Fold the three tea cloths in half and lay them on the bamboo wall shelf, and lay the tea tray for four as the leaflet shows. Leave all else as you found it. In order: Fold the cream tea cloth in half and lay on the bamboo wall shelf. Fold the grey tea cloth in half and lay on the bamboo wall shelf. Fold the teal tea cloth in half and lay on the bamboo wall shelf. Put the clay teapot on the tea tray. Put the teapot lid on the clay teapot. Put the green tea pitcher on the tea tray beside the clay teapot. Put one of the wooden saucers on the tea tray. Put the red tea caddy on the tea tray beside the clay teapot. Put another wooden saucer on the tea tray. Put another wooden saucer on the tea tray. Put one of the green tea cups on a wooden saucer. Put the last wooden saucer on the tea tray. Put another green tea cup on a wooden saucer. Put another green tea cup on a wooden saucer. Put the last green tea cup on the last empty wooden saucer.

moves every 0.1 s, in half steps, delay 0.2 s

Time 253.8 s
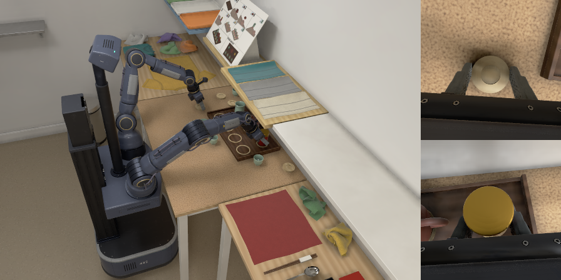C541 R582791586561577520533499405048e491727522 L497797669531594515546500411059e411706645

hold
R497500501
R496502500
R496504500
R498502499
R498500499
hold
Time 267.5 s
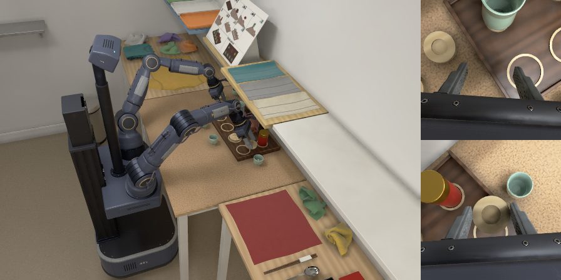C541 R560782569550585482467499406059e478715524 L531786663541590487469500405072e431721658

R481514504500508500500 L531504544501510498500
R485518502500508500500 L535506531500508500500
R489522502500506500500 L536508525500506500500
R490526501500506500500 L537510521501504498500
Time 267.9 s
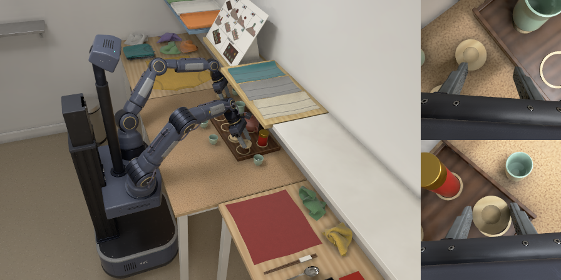C541 R555785571548585478460499409059e477714527 L538787676540590482460500408072e440731663

R491524499 L530508517501504498500
R494520498 L524508511
R497512498 L514504504
R498504499
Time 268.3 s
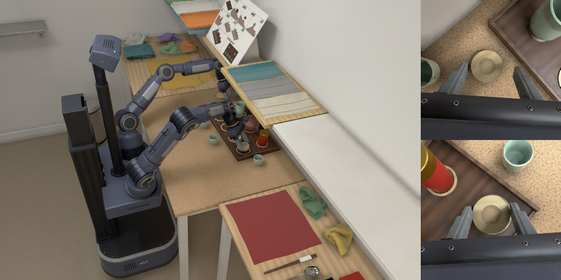C541 R554790572548585477457499410059e478715528 L544790680540590481457500410072e448740663

hold
hold
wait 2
R499500497
R500500496500502500500 L498498496
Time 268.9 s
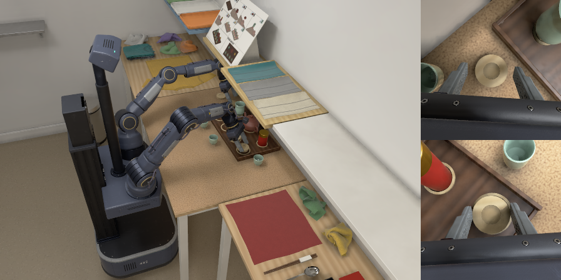C541 R554791572548585477457499410059e478715528 L546790680540590481457500410072e449741662

hold
L499498497
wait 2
R498500499 L499502497
R498502499 L500508496
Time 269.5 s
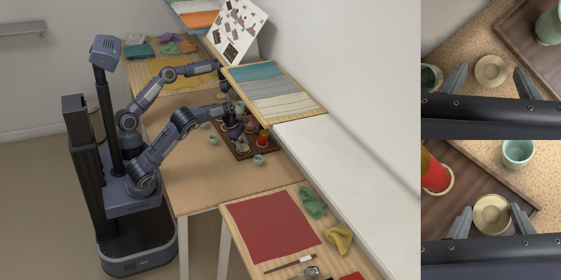C541 R554791571547585476456499410059e478715528 L546790680540590481457500410072e449740662

R498504499 L500514496
R498504499 L499516497
R499504497 L499518497
R499504497 L499518497
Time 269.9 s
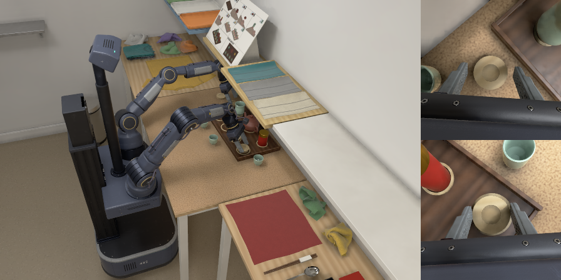C541 R554792572547585476456499410059e479716529 L546793680540590481457500410072e449741663

R499504497 L499516497
R498502499 L500512496
hold
hold
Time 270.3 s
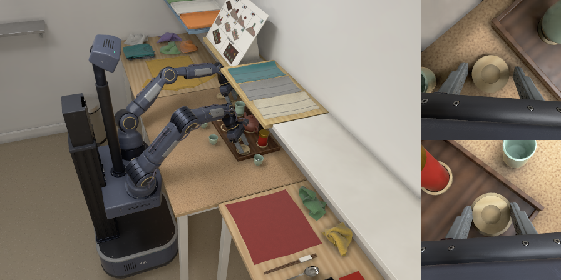C541 R554793571547585476456499410059e479716529 L546797679540590481457500410072e449742663

L498498499
hold
R500500500500500500515 L498498499500500500495
R498500499500500500504
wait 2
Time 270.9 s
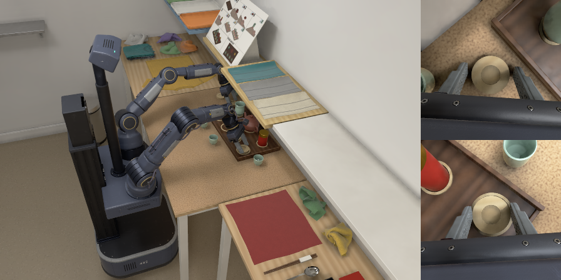C541 R554793572547585476456499410059e479716529 L547797679540590481457500410072e449742663

L498498499500500500495
R501498498500500500495
hold
hold
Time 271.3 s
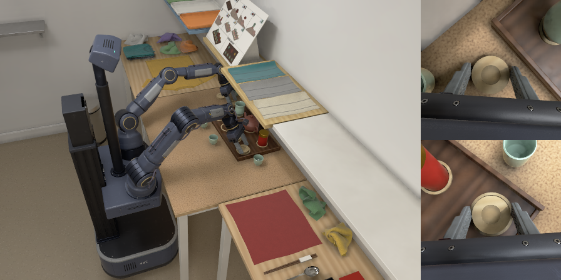C541 R554794571547585476456499410063e479716529 L547797680540590481457500410062e449742663

hold
L499498497500500500495
hold
L498498499500500500496
